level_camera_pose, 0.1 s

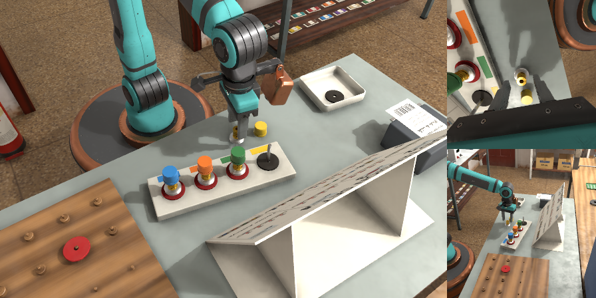R 27 616 594, 0 100 0, -35 0 94, 48. Camera 664, -1 76 65, 100 1 0
R507654399500600500465500594048

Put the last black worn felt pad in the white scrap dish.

R510641394500600500465500594064
